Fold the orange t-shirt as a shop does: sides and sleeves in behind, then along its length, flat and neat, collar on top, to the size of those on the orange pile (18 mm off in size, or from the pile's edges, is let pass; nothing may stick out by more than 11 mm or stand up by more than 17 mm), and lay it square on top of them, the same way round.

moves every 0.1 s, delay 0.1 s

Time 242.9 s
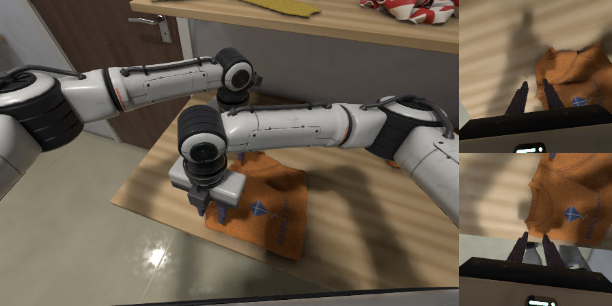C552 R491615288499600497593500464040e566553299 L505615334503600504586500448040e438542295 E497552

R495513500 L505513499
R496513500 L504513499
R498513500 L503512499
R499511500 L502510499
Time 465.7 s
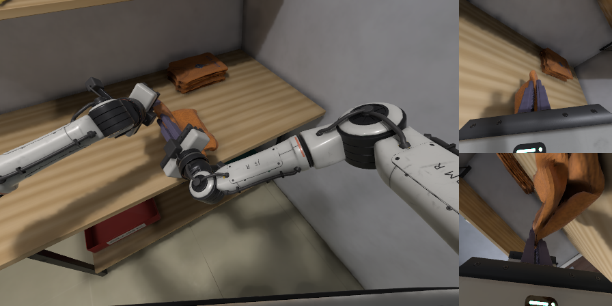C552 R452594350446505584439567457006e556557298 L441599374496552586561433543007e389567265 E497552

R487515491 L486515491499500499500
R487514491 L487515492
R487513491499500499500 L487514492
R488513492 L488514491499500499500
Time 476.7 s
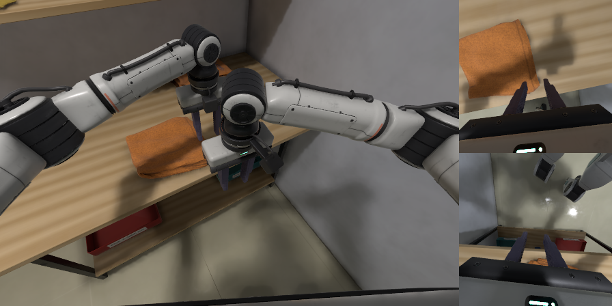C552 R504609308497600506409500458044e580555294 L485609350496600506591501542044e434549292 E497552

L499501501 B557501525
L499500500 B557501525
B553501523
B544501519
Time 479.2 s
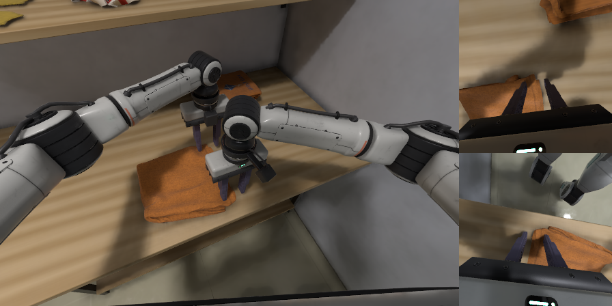C552 R503624307495600498409495458044e580563294 L483624350494600501591505542047e438555292 E497552

R500501500
hold
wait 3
R500500499 L500500499
hold
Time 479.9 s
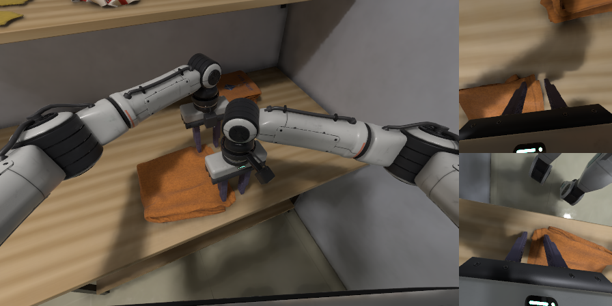C552 R503625307495600498409495458044e580563294 L483625350494600501591505542047e438555292 E497552

hold
hold
R500501500 L500502500
R500503500 L500503500
R500504500 L501503500
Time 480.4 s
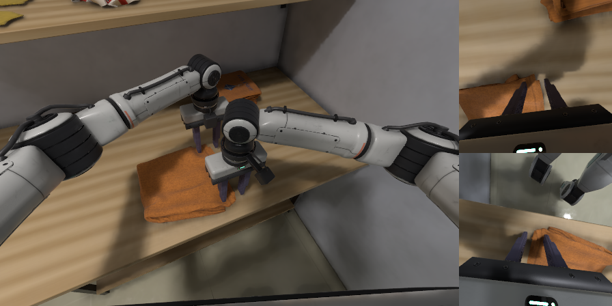C552 R503625307495600498409495458044e580563294 L483625350494600501591505542047e438555292 E497552

R500503500 L501503500
hold
R500501500
R500502500 L500501500
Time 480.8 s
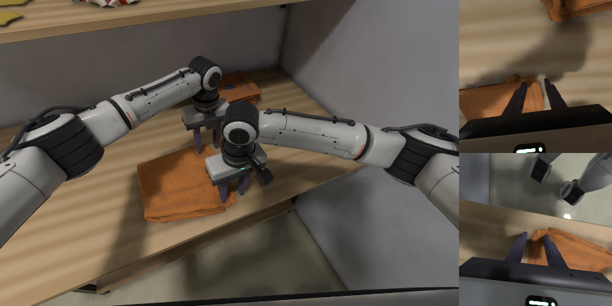C552 R503626307495600498409495458044e580564293 L483626350494600501591505542047e438556292 E497552

L500502500
hold
R500502500
L500502500
hold
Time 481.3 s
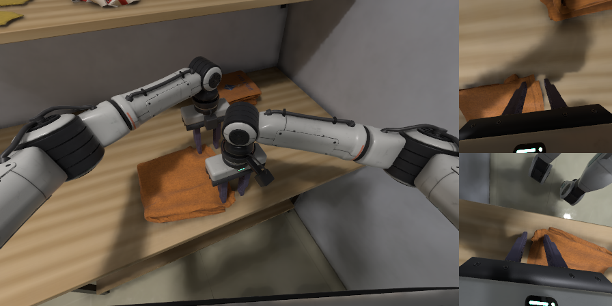C552 R503627307495600498409494458044e580564293 L483626350494600501591506542047e438556292 E497552

L500502500
R500502500 L500502500
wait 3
L500502500
R501502500499500501500 L500503500500500501500
R501502500499500502500 L500503500499500502500
R500502500499500502500 L500502500499500503500
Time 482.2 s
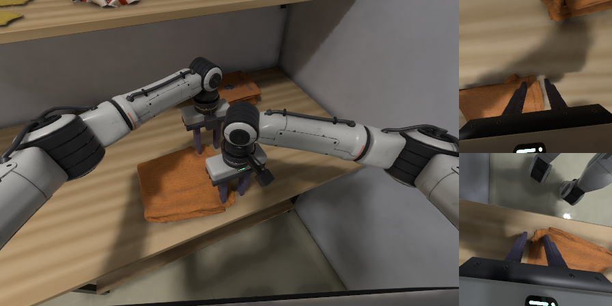C552 R503627307494600497410493458044e580564293 L483627350493600501590506542047e439556292 E497552

R500502500499500502500 L500502500499500502500
hold
R500502500499499500494 L500501500500499500494
R499503499 L498501499
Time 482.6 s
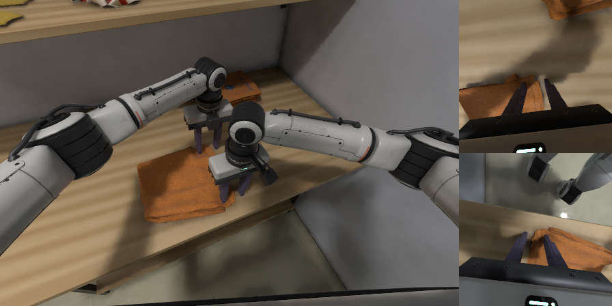C552 R503627307491600496410490458044e582565292 L483627350489599499590510542047e442555293 E497552

R498502498500500500489 L497501499500500500488
R497502498 L497501499
R497503499500500499492 L498502499500500499492
R497503498 L497502498
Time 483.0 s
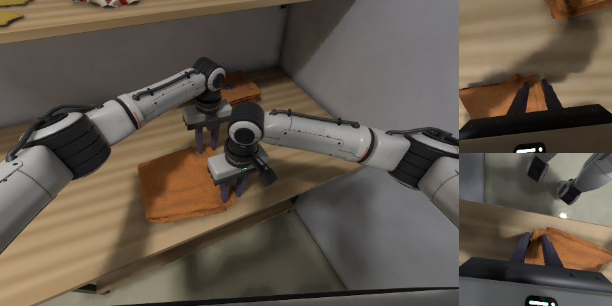C552 R502627307490599496410490458033e582565292 L482627349489599499590510542035e441555293 E497552

R498503498500500499496 L497501498500500500495
R497503498 L496502499500500500500
R497503498500500500493 L496502499500500500494
R497503498 L496502498
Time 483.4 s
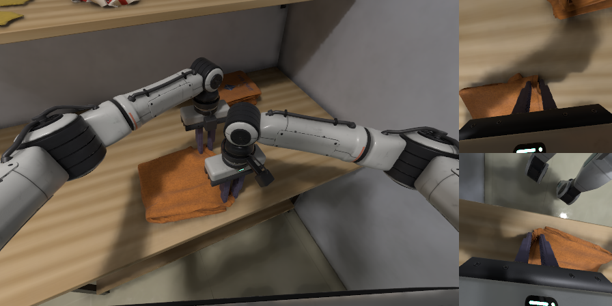C552 R501627306491600496410490458021e580565293 L481627349489599499590510542022e439556292 E497552

R498504498499500499495 L497503498500500500494
R497503498 L496502499
R497503498500500499497 L496502499500500499496
R497503498500500500500 L496503498
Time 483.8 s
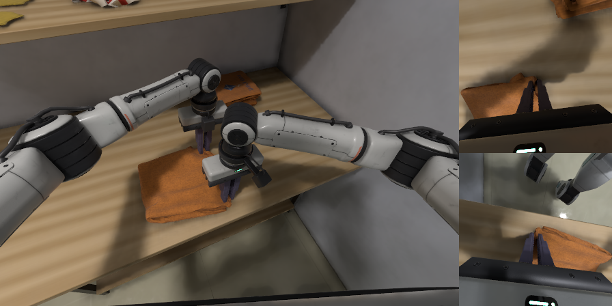C552 R499627306491600496410490458010e579565293 L479626348489599499590510542011e437556292 E497552

R498503498
L498502499
R499503499
hold
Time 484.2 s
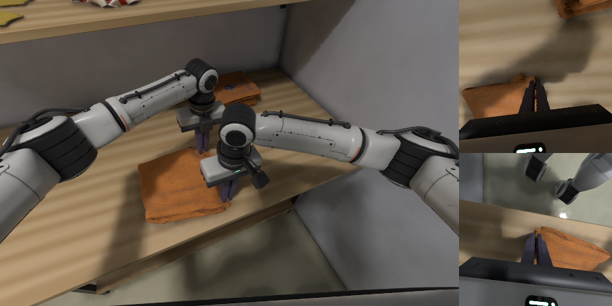C552 R498627305491600496410490458006e578565293 L478626348490600500590509542005e435557292 E497552

R499502499 L499502500
hold
R500503499
hold
hold
hold
hold
L499501500
hold
L499502500
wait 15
L500503500
hold
L499502500
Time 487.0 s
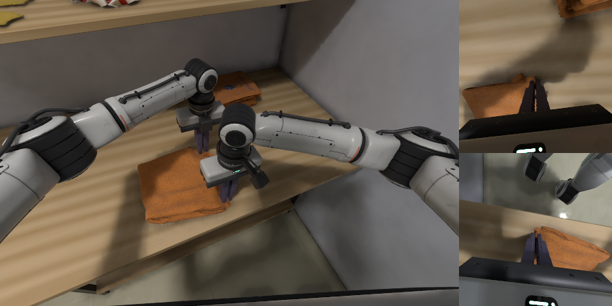C552 R498626305491599496410490458006e578565293 L478626348490599499590509542005e435557292 E497552

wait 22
L500501500
R500502499
R500501499 L500500500
L499499500
R500500500 L499499500500500500495
R500499500 L500499500
hold
